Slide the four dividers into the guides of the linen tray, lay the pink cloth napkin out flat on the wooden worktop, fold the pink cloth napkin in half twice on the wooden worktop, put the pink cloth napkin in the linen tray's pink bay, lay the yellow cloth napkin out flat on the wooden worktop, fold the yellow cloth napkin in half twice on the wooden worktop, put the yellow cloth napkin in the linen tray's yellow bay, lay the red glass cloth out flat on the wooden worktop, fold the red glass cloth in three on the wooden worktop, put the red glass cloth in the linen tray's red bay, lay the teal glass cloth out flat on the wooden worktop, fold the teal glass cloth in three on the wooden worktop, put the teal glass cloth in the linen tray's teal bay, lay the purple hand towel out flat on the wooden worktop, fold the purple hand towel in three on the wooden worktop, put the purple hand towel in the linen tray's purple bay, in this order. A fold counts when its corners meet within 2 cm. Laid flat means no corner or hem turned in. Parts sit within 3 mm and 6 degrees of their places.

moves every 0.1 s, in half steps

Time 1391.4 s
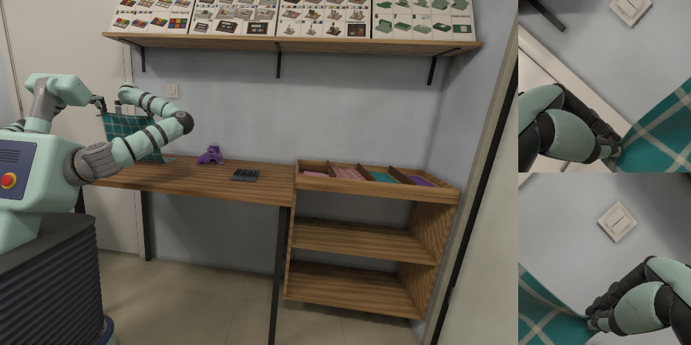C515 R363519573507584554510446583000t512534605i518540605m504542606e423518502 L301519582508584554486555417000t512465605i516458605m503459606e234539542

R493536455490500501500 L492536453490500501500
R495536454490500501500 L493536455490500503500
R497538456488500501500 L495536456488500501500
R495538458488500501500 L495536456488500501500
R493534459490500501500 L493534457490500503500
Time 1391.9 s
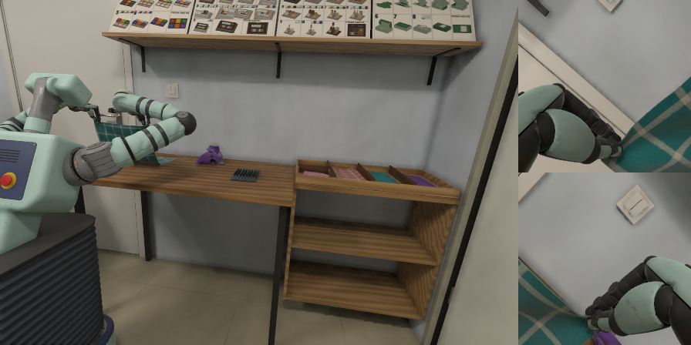C515 R362530561506589546511454588000t512534605i518540605m504542606e426519498 L299530570507588547486547413000t512465605i516458605m503459606e227537539

R493530461490500501500 L493534459490500501500
R496526466492500501500 L496528464490500501500
R497520472494500501500 L496522470
R498510482 L498512482496500500500
hold
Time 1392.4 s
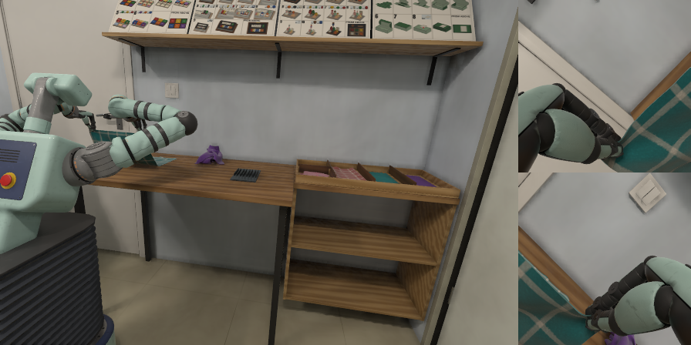C515 R361537553505591541511459590000t512534605i518540605m504542606e428518496 L298538562507591541485542410000t512465605i516458605m503459606e223534537

R498498498
hold
hold
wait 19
R500496498 L500496498
R500496500 L500496500 B499500500
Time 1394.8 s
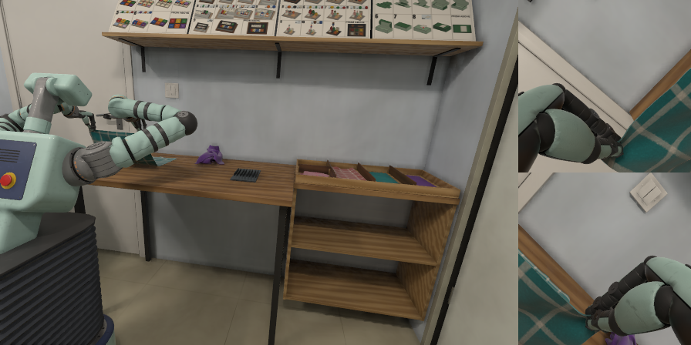C515 R360537553505591541511459591000t512534605i518540605m504542606e427518496 L298538562506591541485541410000t512465605i516458605m503459606e223534537

R500498502 L500496502 B498500500
R500496504 L500496502 B497500500
R501496506 L500496504 B496500500
R499496506 L501496508 B495500500
R499496508 L501498510 B494500500
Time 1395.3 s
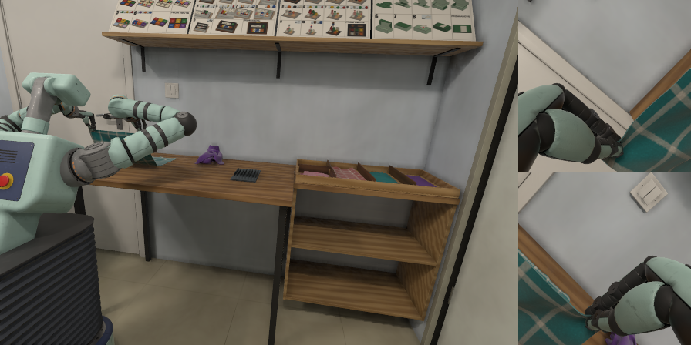C515 R360537553505591541511459591000t512534605i518540605m504542606e427519495 L298538562506591541485541410000t512465605i516458605m503459606e223535535

R501496512 L501498510 B493500500
R502496514 L501496512e511522509 B492500500
R502496514 L504496514e513524508 B492500500
R502498516 L504496516e511522507 B491500500
R502498518 L502498516e509522507 B490500499
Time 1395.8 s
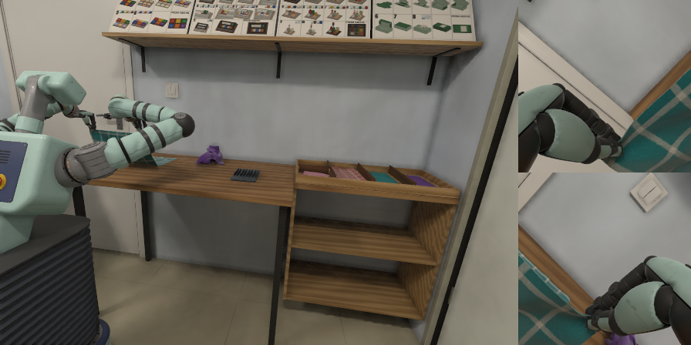C515 R360537554505591541511459591000t512534605i518540605m504542606e426520492 L298538562507591540485541410000t512465605i516458605m503459606e224539532

R502498518 L502498518e511524509 B489500499
R502496520 L503496522 B488500500
R501496522 L503496522 B488500500
R501496522 L502496520 B488500500
R503496526 L503498524 B487500500
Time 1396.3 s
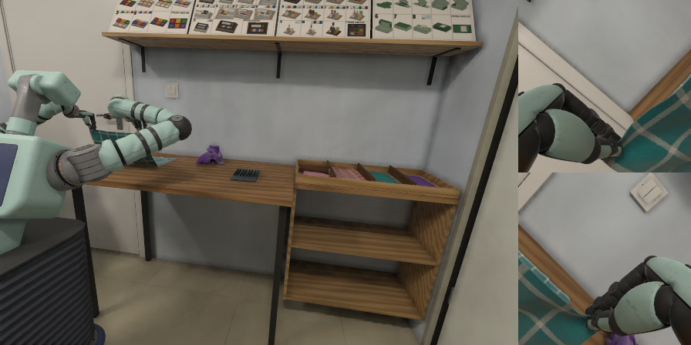C515 R360537554505591540511459591000t512534605i518540605m504542606e424522488 L298538562506591540485541410000t512465605i516458605m503459606e226543528

R503498528 L503498526 B486500500
R503496526 L503496526 B485500500
R503494526 L501494528 B485500499
R501496528 L503496528 B485500499
R504498530 L503498528 B484500500
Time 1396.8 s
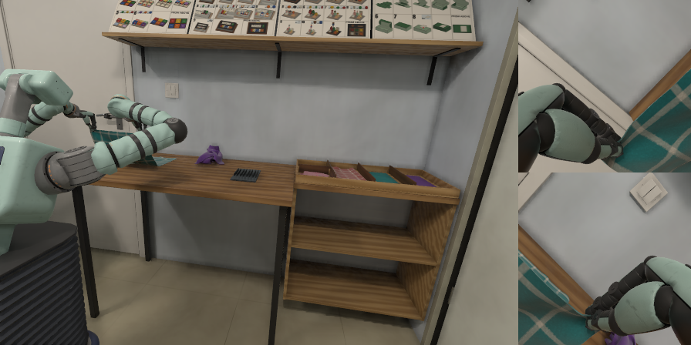C515 R361537554505591540512459591000t512534605i518540605m504542606e421524483 L298538563507591540485541410000t512465605i516458605m503459606e228546521

R504498532 L504498530e519522506 B483499500
R504494530 L504496530 B484499500
R503496528 L504496530 B484500500
R504500532 L504498532 B483500499
R502496534 L502496532502498500500 B483500499
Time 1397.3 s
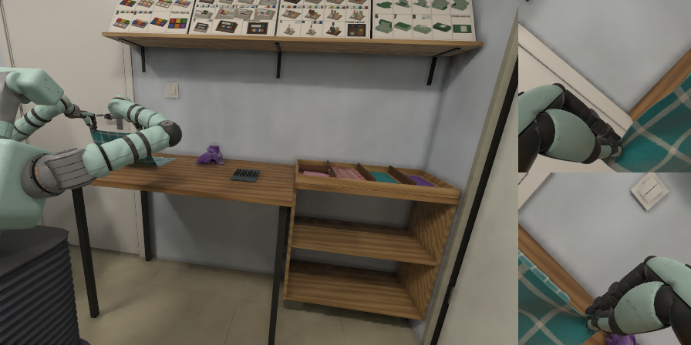C515 R361538554505591540512460591000t512534605i518540605m504542606e418526477 L298538563507591540485541410000t512465605i516458605m503459606e231550513

R504494532 L504494530 B483500500
R504496530 L504496530 B483500500
R504496532 L504498530 B483500500
R502498532 L504498532 B483500500
R504498532 L504496532 B483500500
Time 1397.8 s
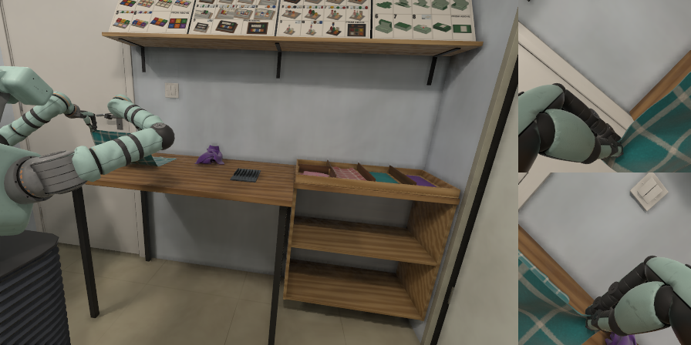C515 R361537554505591540512459591000t512534605i518540605m504542606e413528472 L298538563506591541486541410000t512465605i516458605m503459606e234550505

R504496530 L504496530 B483500499
R504496530 L504496530 B484500499
R504496530 L503496528 B484500500
R504498530 L502498530 B484500500
R501496526 L501496528 B485500500
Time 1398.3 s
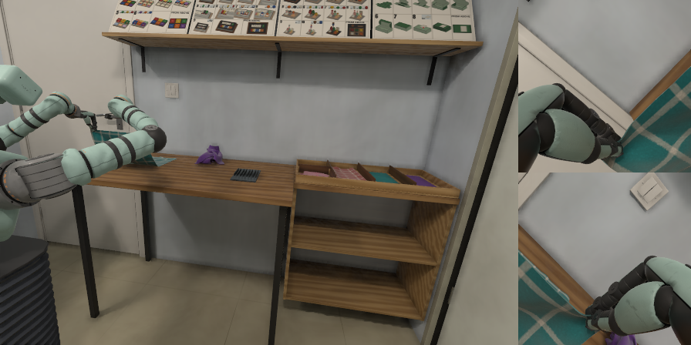C515 R361537555505591540512460591000t512534605i518540605m504542606e408530466 L298538563506591541485541410000t512465605i516458605m503459606e236549497

R503494526 L503496526 B485500500
R503496528 L505496526 B485500500
R503496524 L503494524 B486500500
R503496522 L503496522 B487500499
R503498524 L503498522 B488500499
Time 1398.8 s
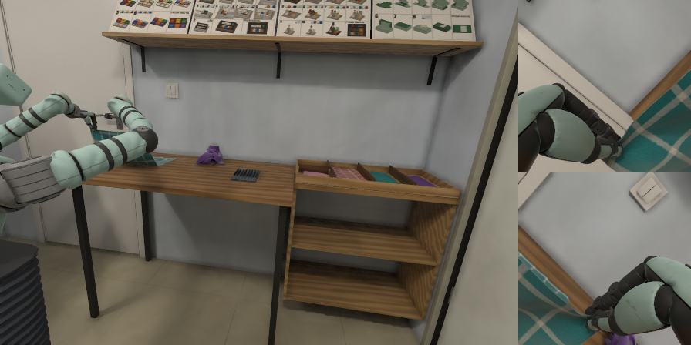C515 R361537555505591540512459591000t512534605i518540605m504542606e402531461 L299538563506591541485541410000t512465605i516458605m503459606e239548490

R503498522 L503498522 B488500500
R502496520 L502496520 B489500500
R502494518 L502496516 B489500500
R502496516 L502496516 B490500500
R502498514 L500496514 B491500500
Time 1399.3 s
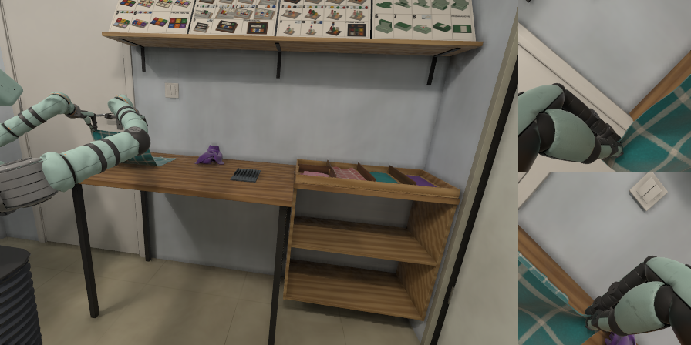C515 R361537555505591540512459590000t512534605i518540605m504542606e397531458 L298538563506591541485541410000t512465605i516458605m503459606e242546484

R502498514 L500496514 B492500500
R499498512 L501498512 B493500500
R501496510 L501496510 B494500500
R501496508 L501496508 B494500500
R501496506 L501496506 B495500500
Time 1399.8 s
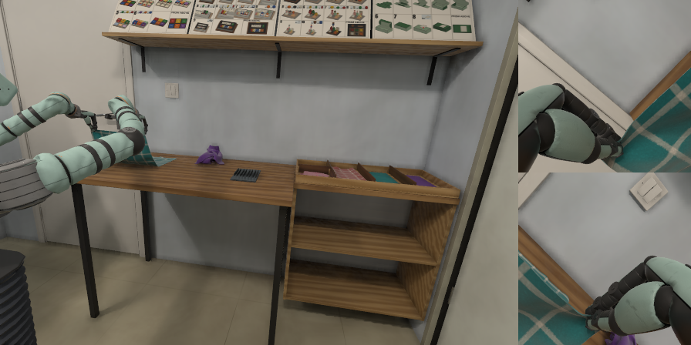C515 R361537555505591540512459591000t512534605i518540605m504542606e394531455 L298538564506591541485541410000t512465605i516458605m503459606e244545481

R500494504 L500496502 B496500500
R500496502 L500498502
R500498500 B498500500
R500498500 L500496500
hold
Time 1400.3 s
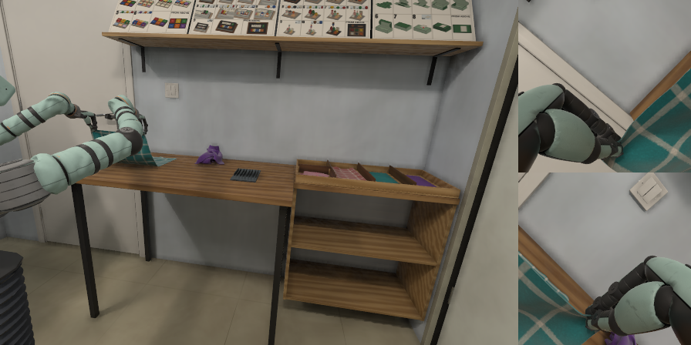C515 R361537555505591541512459590000t512534605i518540605m504542606e392531455 L298538564506591541485542410000t512465605i516458605m503459606e245544479

hold
hold
hold
R498504486 L498504486
R497514474502500500500 L495512474502500500500
R496522466 L492520467
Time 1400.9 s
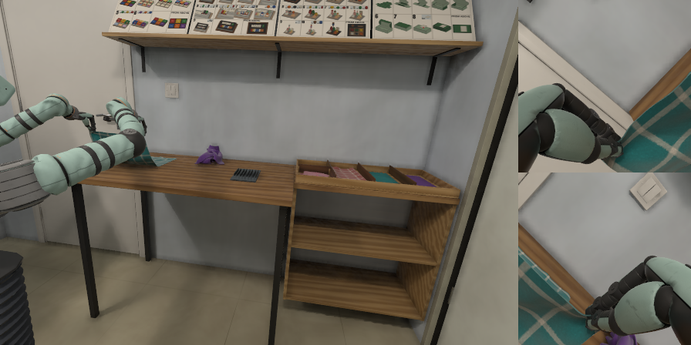C515 R360540552505591542512458590000t512534605i518540605m504542606e395532454 L298540560506591542485543411000t512465605i516458605m503459606e243546479

R493526463502500500500 L491526463502500500500
R493532461504500500500 L491530461504500500500
R493534457 L493532459
R493534457502500500500 L493532457502500500500
R493532457502500500500 L493532455
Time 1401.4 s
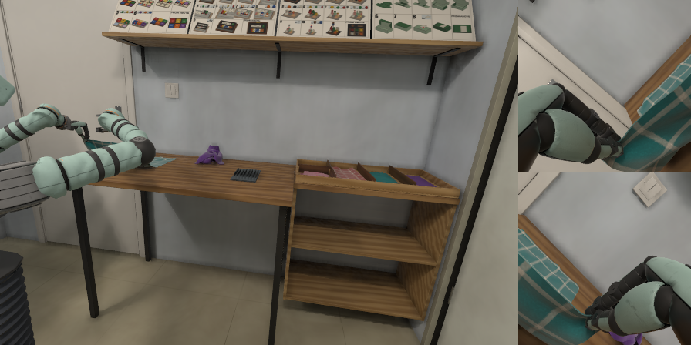C515 R359549541506589545512455588000t512534605i518540605m504542606e404538449 L296549550507589545486546412000t512465605i516458605m503459606e233556478

R493530457502500498500 L491532457502500500500
R495530458502500500500 L491532459502500500500
R495532460502500500500 L493532461502500500500
R493532461504500500500e517514488 L493532461504500500500
R493532463506500499500 L493530463506500499500
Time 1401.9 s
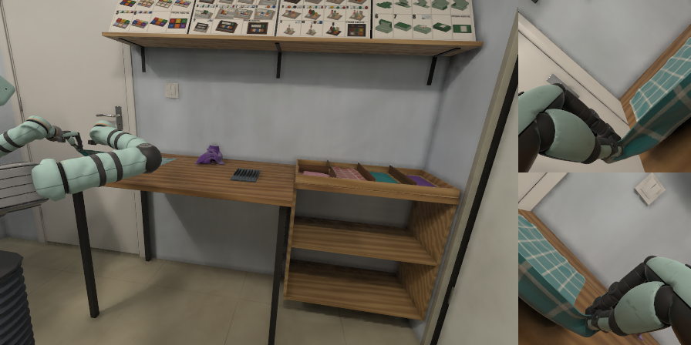C515 R357558531507588548512452587000t512534605i518540605m504542606e411542445 L294558540507587548486549414000t512465605i516458605m503459606e225565474

R493532463506500499500 L493530463506500499500
R496532464504502498500 L494530464504498500500e480524486
R496530466504502500500 L494530466504498500500e482522488
R494528466506500499500 L496530464506500499500e484526486
R494530466506500499500 L496528466506500499500e486528486
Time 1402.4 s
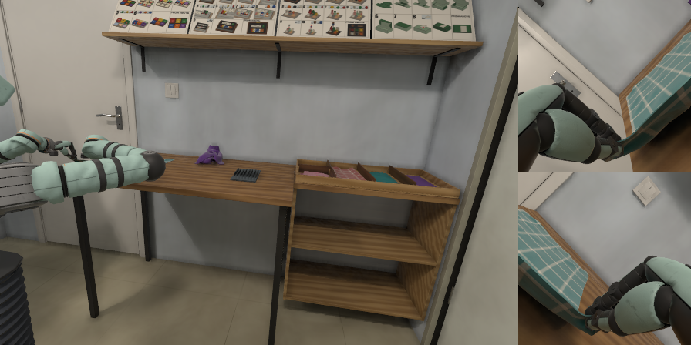C515 R356568521508584553511446583000t512534605i518540605m504542606e415547442 L292568530508584554487554417000t512465605i516458605m503459606e219573470

R496526468506502499500 L496526470506498499500e488524485
R496524470506502497500 L497526472506498499500
R497522472506500497500 L497524474506500499500
R497522474506500499500 L497522476506500499500
R497520478506500499500 L497518478506500499500
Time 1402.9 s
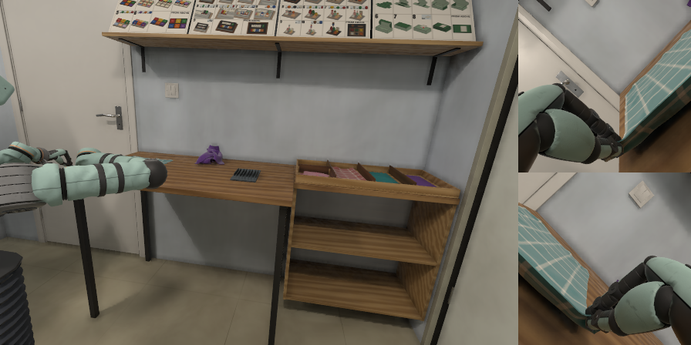C515 R355575514509581558512441580000t512534605i518540605m504542606e417552440 L291575523508580559488559420000t512465605i516458605m503459606e216579466

R498518480506500499500 L496518482506500499500
R498514480 L496514484
R496510484502500500500 L498510486502500500500
R497504490502500500500 L499506492
R500500496 L500500496
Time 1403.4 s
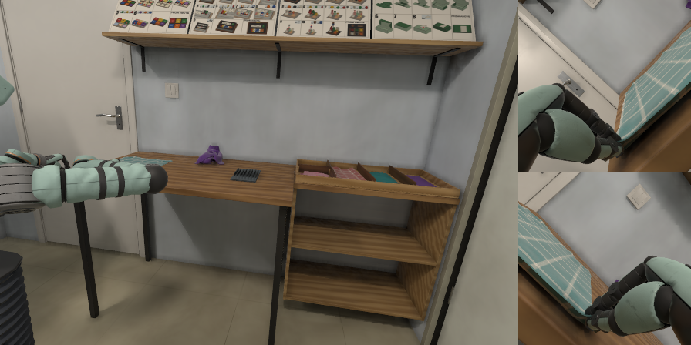C515 R354578511509579561511439578000t512534605i518540605m504542606e418556439 L291579521509579561488562422000t512465605i516458605m503459606e214583463

hold
hold
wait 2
R500496500498500500500 L500496500498500500500
R498496502494500501500t502513496i498494498m500497498 L500494502496500500500t501488496i501508497m501504498
R498494502490500501500t501503498i499503500m500503499e497484506 L500494502490500501500t501498499i501499500m500496499
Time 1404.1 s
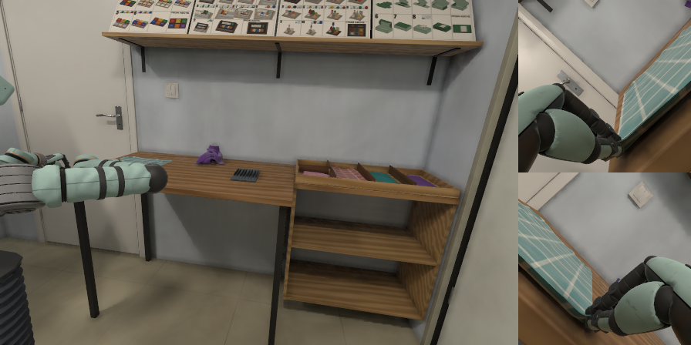C515 R354579511509580559511440579000t512534605i518540605m504542606e417556439 L291578521508580560488560421000t513465605i516458605m503459606e215582464

R500494502488500501500t501502499m500501500 L500494502486498502500t500499499i501499500m500497499
R500494498486500502500t501495499i500509501m500507500 L500494498486498502500t500506499i501492500m500492499
R499494494486500502500t502498499i500504500m500503500 L499492494488500501500t500502499i501497499m500497499
R499492490492500501500t501492499i500508499m500508499 L499492488492500501500t500507499i501492499m500493500
R498494486t500497500i500502500m500502500 L498494484498500500500t500503500i500497500m500497500e498496500
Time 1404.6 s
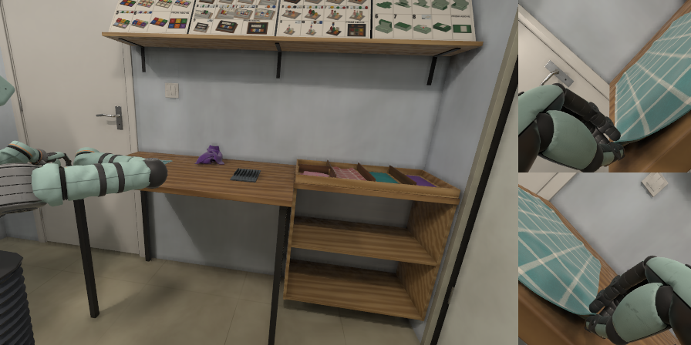C515 R354578511508586550512450586005t513531604i518548605m504548605e417552439 L291578520507586550488551415004t513469604i518452605m503452605e217581465

R496498484504500500500t500493500i500506500m500506500 L498498482506500499500t500507500i500493500m500493500
R496500482512500499500t500496500i500503500m500503500 L498500482512500499500t500504500i499497500m500497500
R494504485518500498500t500492500i500508500m500508500 L498504484516500498500t500508500i500492500m500492500
R496506486520500498500t500498500i500502500m500503500 L498506484518500498500t500503500i500497500m500497500
R497506488516500498500t500494500i500506500m500507500 L499506488516500498500t500507500i500493500m500493500
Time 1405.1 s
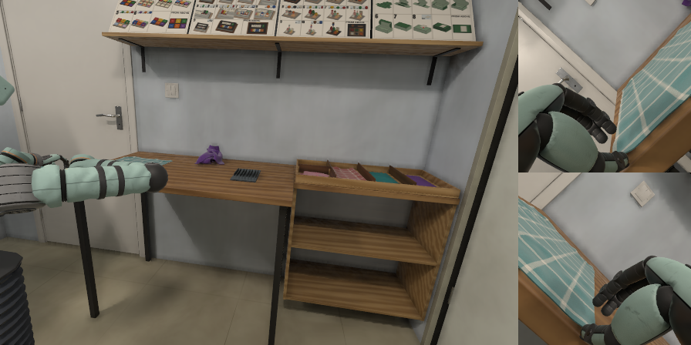C515 R353579507509580559511440579021t513523604i518556605m504556605e418556438 L290579516508580560489560421022t512478604i518443605m503443605e214584463

R499506490512500499500t500490500i500510500m500510500 L501504490512500499500t500511500i500490500m500490500
R499502494t500484500i500515500m500515500 Lt500516500i500485500m500485500
Rt500483500i500516500m500516500 L502498496502500500500t500516500i500485500m500485500
hold
Li500495500
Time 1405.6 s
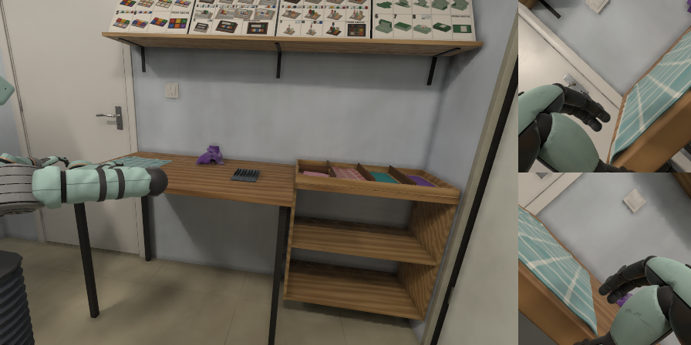C515 R353580506509577563511436576055t513506604i518573605m504573605e418558438 L291580515509576564489564424055t512494604i518427605m503427605e213585461

hold
hold
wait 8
R500502496502500500500 L500502498504500500500
R500506496504500500500 L498506500
R502512496508500499500 L498512500506500499500
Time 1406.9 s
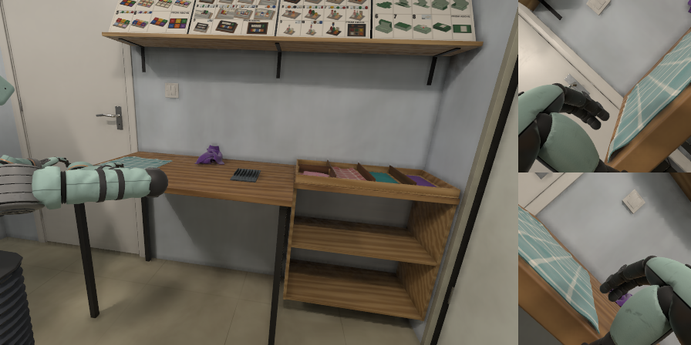C515 R353581506509576564511435575062t513502604i518576605m504577605e418559438 L290581515509575565489566425061t512498604i518424605m503424605e213586461

R501516494510500497500 L500518500510500497500
R501518494510500497500e498514500 L500520502510500497500
R501518494508500499500e498512500 L498518502508502499500
R499514494506500499500e498514498 L498514500506502499500
R500510496506500499500e498512498 L498508500506500499500
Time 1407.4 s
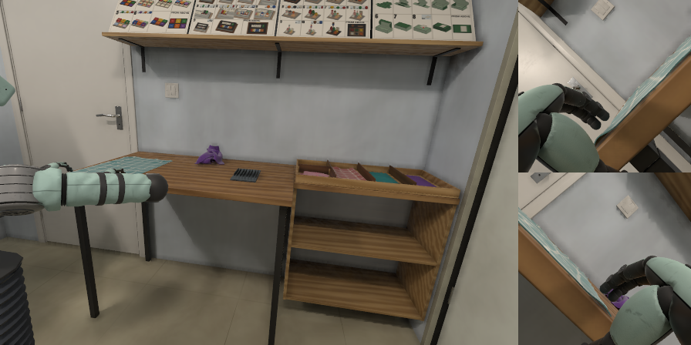C515 R354586505511571570510429570062t513502604i518576605m504577605e418563437 L290586516511571570490571430061t512498604i518424605m503424605e210588458

L500504498
hold
R500496498
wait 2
R500498498
L500498498
R500500498 L500500498
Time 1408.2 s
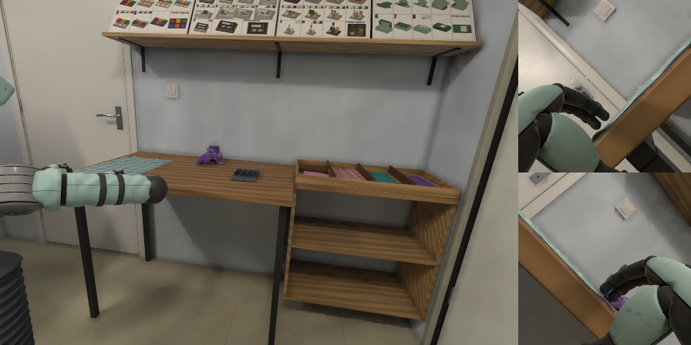C515 R354587505511569571510428569062t513502604i518576605m504577605e418564437 L290587516511569572490572432061t512498604i518424605m503424605e210589458

hold
R500498498 L500498498
R500498498 L500500498
R500500498
hold
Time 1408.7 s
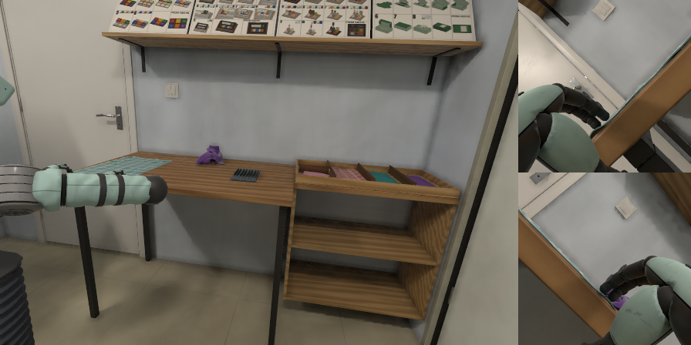C515 R354588505511569571510428569062t513502604i518576605m504577605e418565436 L290588516510569572490572432061t512498604i518424605m503424605e210589457

R500500498 L500498498
L500500498
hold
hold
hold
R498498496 L500496496
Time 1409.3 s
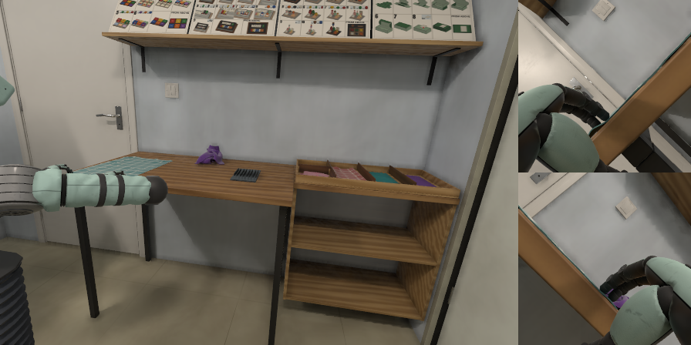C515 R354588505511569571510428569062t513502604i518576605m504577605e418565436 L290588516510569572490572432061t512498604i518424605m503424605e210589457

R497498490 L497498490
R499498488 L496498484
R498498486 L498498482
R498498486m500499500 L498500484
R499500488 L498500484
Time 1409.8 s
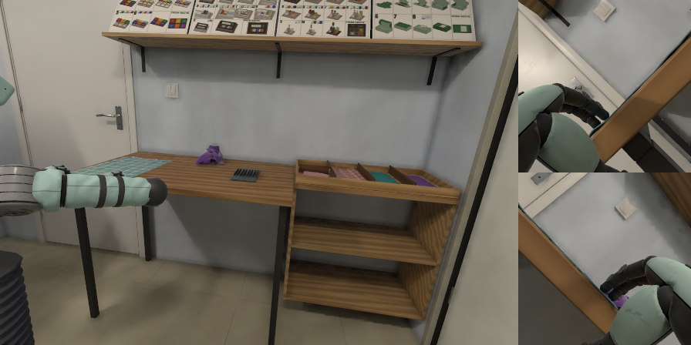C515 R353588502511569571510428569062t513502604i518577605m504577605e418566436 L290588513511569572490572432062t512498604i518423605m503423605e210591456

R499498488i500499500 L498498484
R498498486 L498498484
R497500490i500498500m500498500 L498498486
R497498494
R500498498 L500500498i500502500
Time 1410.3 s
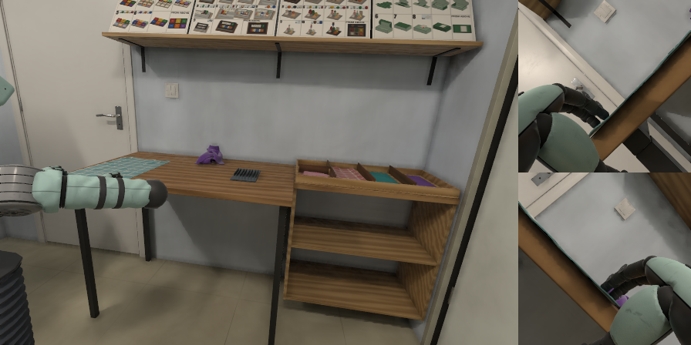C515 R353589500511569571510428568063t513502604i518577605m503578605e418568435 L289589510511569572490572432062t512498604i518423605m503422605e209592454

Li500502501m500502501
hold
Ri500497500m500497500 Li499503501m501503500
Ri500497501
R500498500t500503500m500499500 L500498500t500498500i499500500m500501500
R500496500t500508500i500495500m500498500 L500496502t501493500i500502500m500501500
R500494502t500506500i500496500m500495500 L500496504500500500500t500497500i500501500m500502500
R501494506i500496500 L500494504t500496500i501504500m500505500
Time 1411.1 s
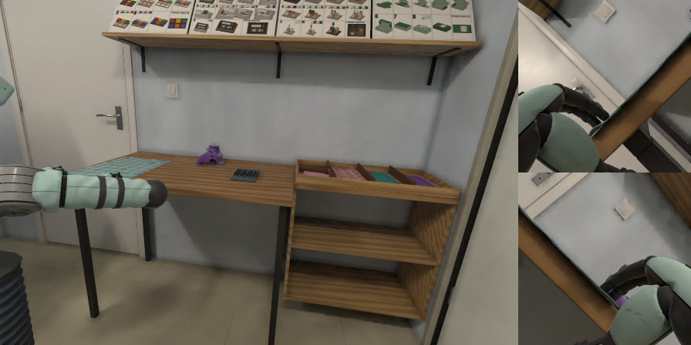C515 R353588501511569571510428568055t513507604i518575605m504576605e418567435 L289588510511569572490573432058t513494604i517423606m504423605e209592455

R501492506502500500500t500505500i500495500m500495500 L500490504t500495500i500509500m500510500
R500490504i500495500m500495500 L501488506502500500500i500509500m500505500
R502490504t500505500i500491500m500491500 L500490504t500495500i500511500m500508500
R502490504t500504500i500495500m500495500 L500490502t500496500i500504500
R500490504502500502500t500504500i500491500m500492500 L500490502502500500500t500491500i500508500m500510500
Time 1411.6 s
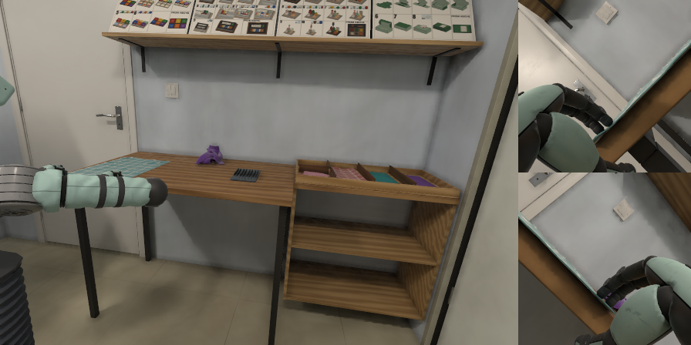C515 R354587502511569572509427568041t513513604i518567605m504567605e419566436 L289586512511568572490573433042t513488604i518434606m504433605e210591455

R500492502t500503500i500495500m500495500 L500490500t500496500m500505500
R500492502502500500500t500508500i500491500m500491500 L500490500502500500500t500493500i500506500m500505500
R500492502t500509500i500494500m500495500 L500490500t500497500i500507499m500506499
R498492500502500500500t500510500i500494500m500494500 L500490502502500500500t500492500i500507500m500506500
R500492498t500503500i500494500m500495500 L500490500t500497500i500506500m500505500
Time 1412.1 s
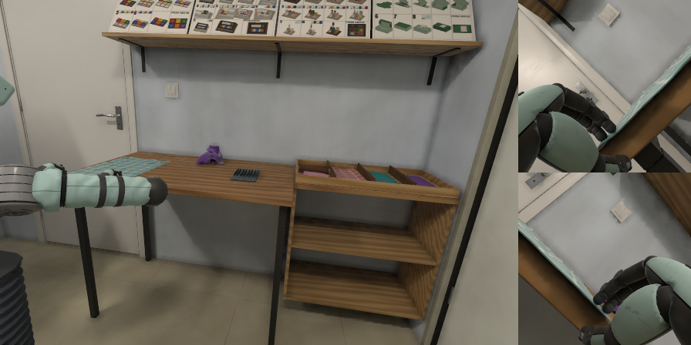C515 R354585503511567573510426567022t513523604i518558606m504558605e419566436 L290585513511567573490574434024t513480604i518444605m504443605e210590456

R500490498t500503500i500494500m500495500 L500492500t500492500i500505500m500505500
R500490498t500503500i500493500m500494500 L500492498t500496500i500506500m500505500
R500490498i500493500m500495500 L500492498t500496500i500506500m500505500
R500490498t500504500i500494499m500494500 L500492498t500496500m500505500
R498492498t500504500i500492499m500494500 L500492498t500496500i500507500m500505500
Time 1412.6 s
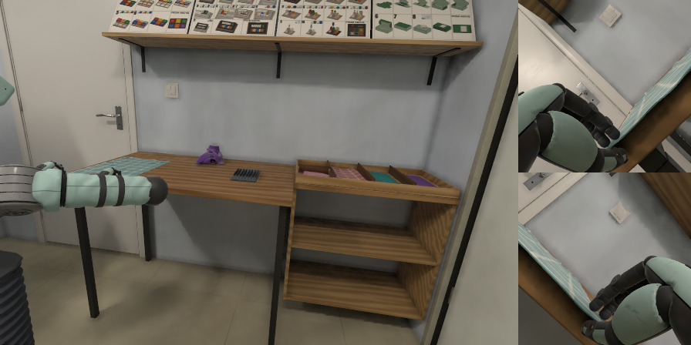C515 R354583503511567573510426566009t513527604i518549606m504550606e419565436 L290583513511567574490574434009t513473605i518452606m504450605e210590456

R498492500t500504500i500493500m500494500 Lt500495500i500506500m500505500
Rt500504500m500494500 L500494498t500495500i500508499m500505500
R500496498t500504500i500494498m500494499 Lt500495500i500508498m500506500
Rt500505500i500494498m500494499 Lt500494500m500506500
Rm500494499 Lt500493500i500504499m500507499
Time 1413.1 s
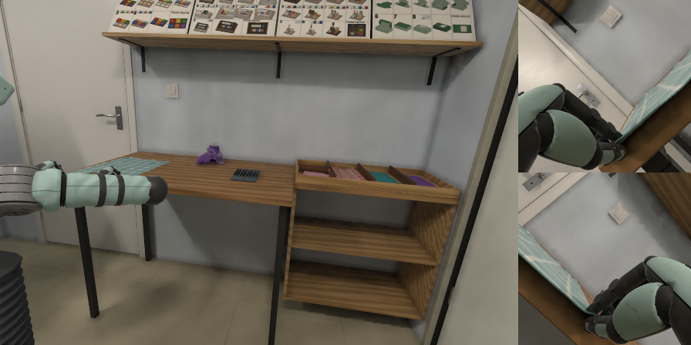C515 R353582503511567573510426566000t513531605i518542605m504543606e419565436 L290582513511567574490574434000t513469605i518457606m504456607e210590457

Rt500507499m500498499 Lt500493498i499505498m500504498
Rt500506498i499498499m500497498 Lt501487495i498509496m500507496
Rt501511496i498495498m500495497 Lt501482494i498512495m500508496
Rt501515495i498492497m500493497 Lt502482493i498512495
Rt502516494i499491496m501493497
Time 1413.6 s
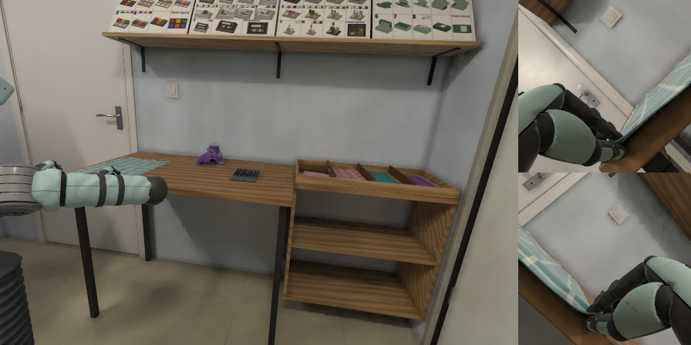C515 R353582503511567573510426566000t512533605i518542605m503542606e419565436 L290582513511567574490575434000t512468606i518458606m503457607e210590457

hold
hold
hold
R500496500 L500498500
R500492502498500500500e498488504 L500494502498500500500i502512495e501490506
R500488502 L500490502
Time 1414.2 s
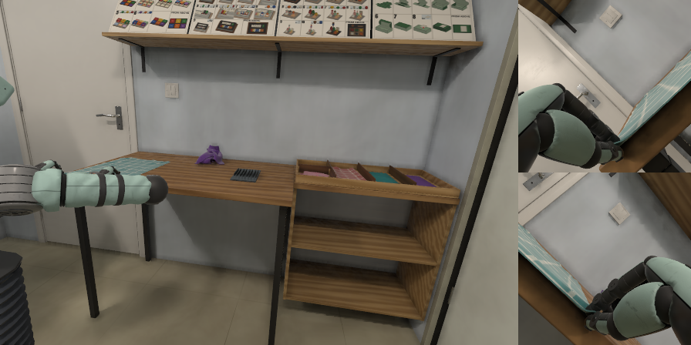C515 R354582504511568573510426567000t513533605i519542605m504540605e419564436 L290582513511567573490574434000t510468605i514458605m503459606e210589457

R500484500 L500486500498500500500
R500480500498500500500 L500480500
R500478502 L500478502498498500500
R500478504492500501500 L500476504492498501500
R501476508486500502500 L501474508486500502500
